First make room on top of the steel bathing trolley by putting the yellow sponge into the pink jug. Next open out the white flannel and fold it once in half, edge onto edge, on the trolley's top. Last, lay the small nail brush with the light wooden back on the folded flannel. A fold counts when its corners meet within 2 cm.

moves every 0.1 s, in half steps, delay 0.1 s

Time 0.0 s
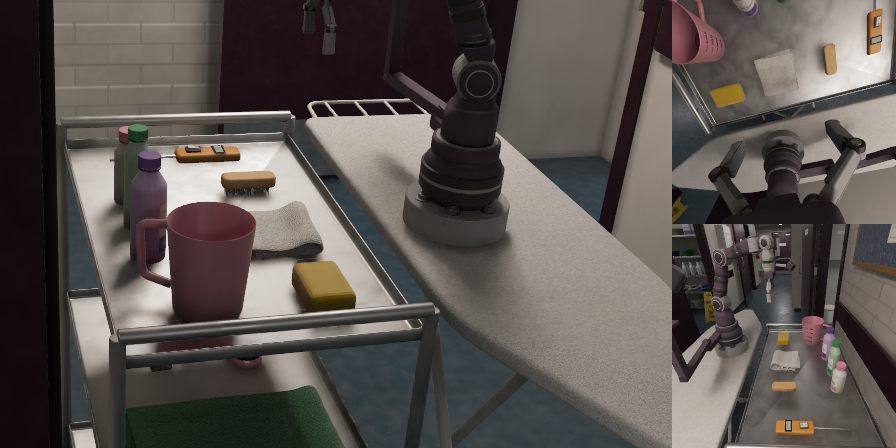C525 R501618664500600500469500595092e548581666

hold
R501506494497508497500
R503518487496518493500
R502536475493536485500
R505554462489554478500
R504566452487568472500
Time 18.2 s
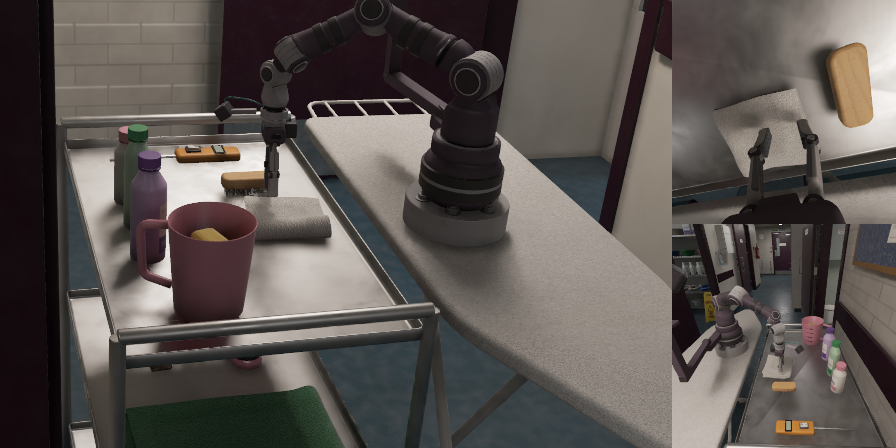C525 R486685683503599489480512597034e522611686

R470490517486498499500
R481494511
hold
hold
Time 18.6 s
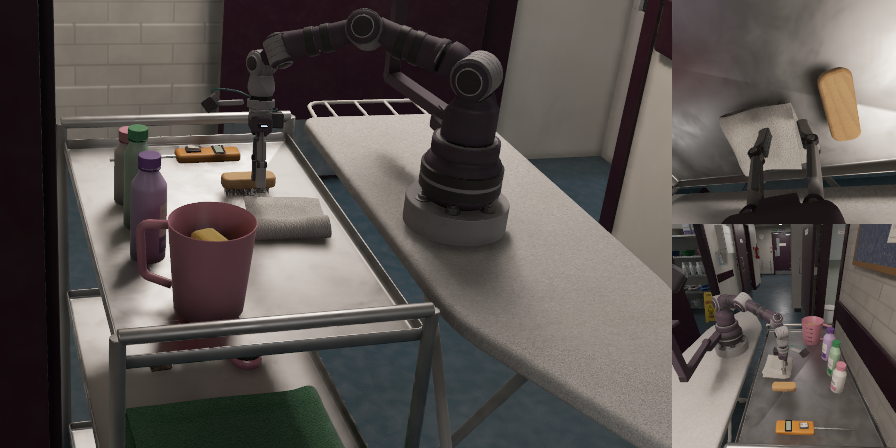C525 R481684685504598481479519596034e520617684

hold
hold
hold
R497514500
R497528500
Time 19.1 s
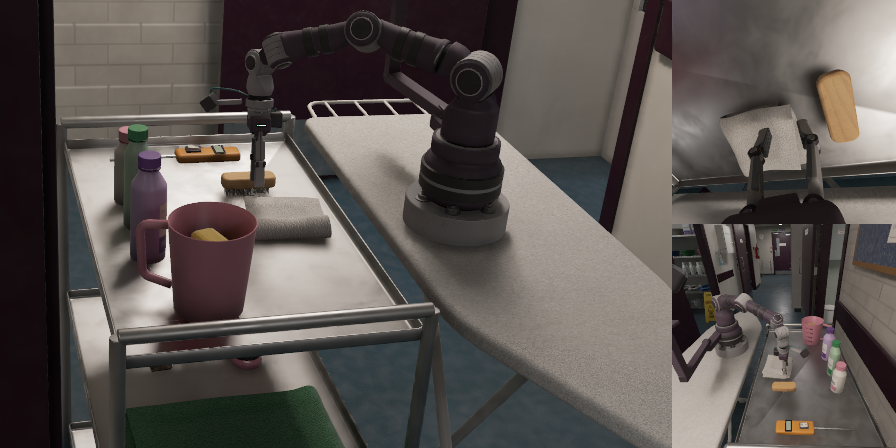C525 R481684685504598481479519596034e520618684

R497540500
R498546501
R500542500
R500534500
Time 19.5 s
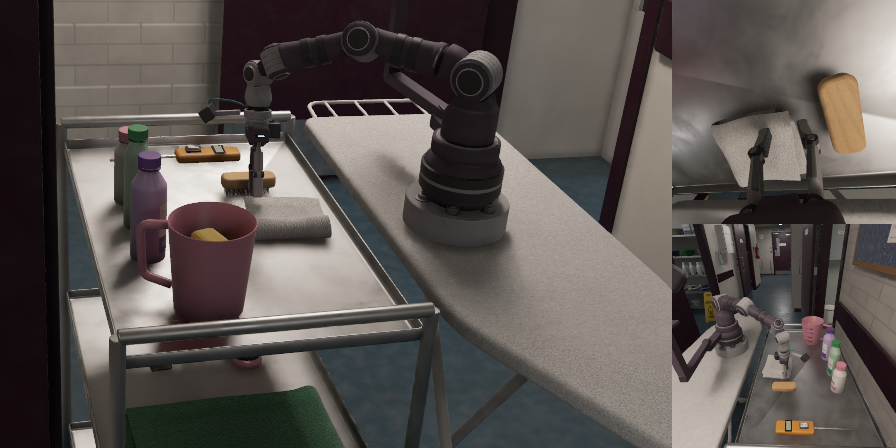C525 R480689685504598481479520596034e519622684

R500524500
hold
R500508500
R500504500500500500492
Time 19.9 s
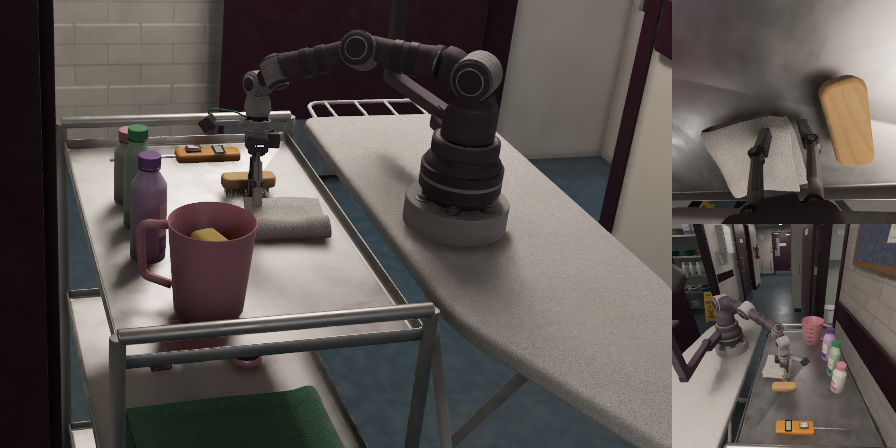C525 R480693685504598481479520596035e518625683

R500502497
R502500493500500500483
R502500490
R502500490500500500490
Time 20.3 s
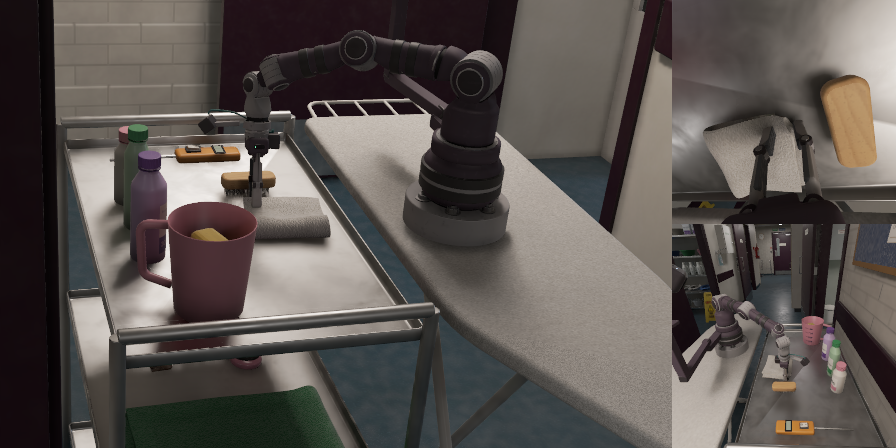C525 R480693685504598481479520596020e518625683

R501500489500500500491
R503500487500500500492
R504502486500500500494
R503502487500500500495
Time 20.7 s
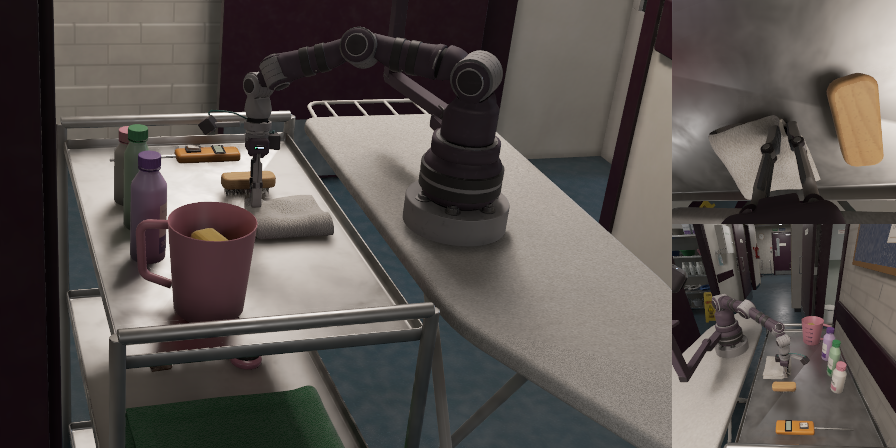C525 R481693683504598481479520596009e518624683

R502502490
R502500493
R502490493
R502478493
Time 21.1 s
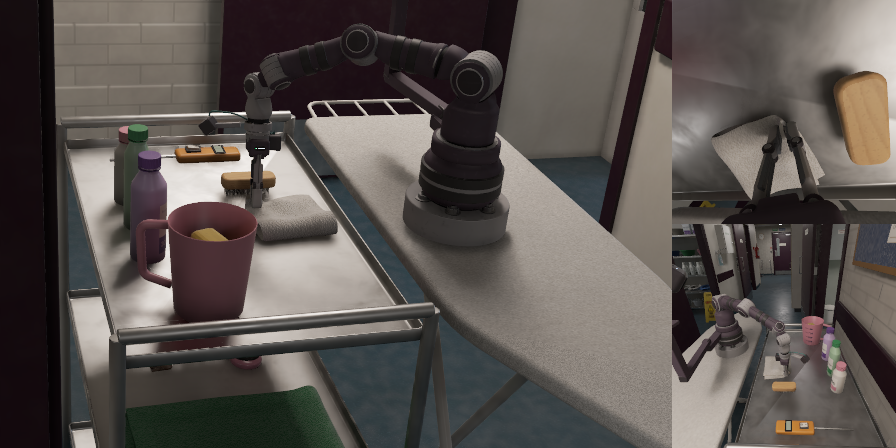C525 R481692682504598481479520596007e518623683

R502478493
hold
R502494499500500500490
hold
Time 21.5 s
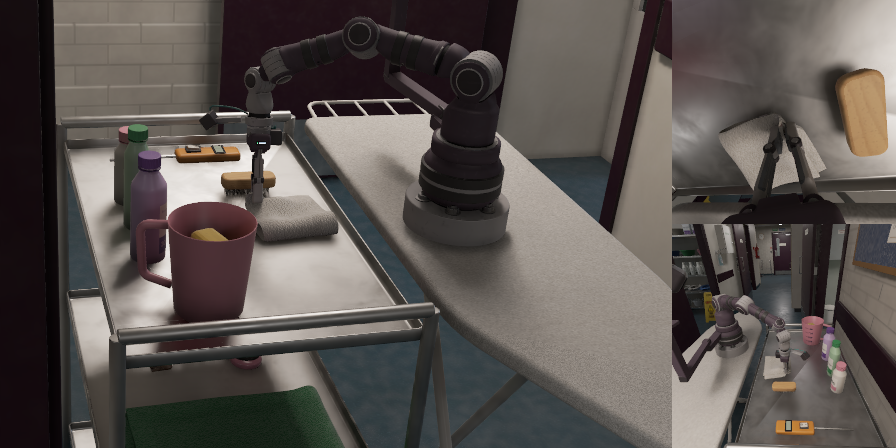C525 R481690681504598481479520596005e519620683

hold
hold
hold
hold
R503480485535500507500
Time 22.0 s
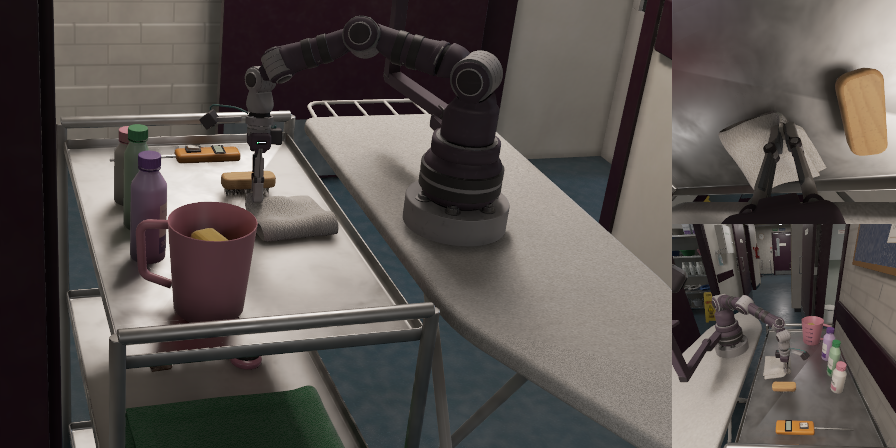C525 R481690681504598481479520596004e519620684

R507460471567498515500e501432452
R515446440584496519500
R528448393568496516500
R536460347540496511500
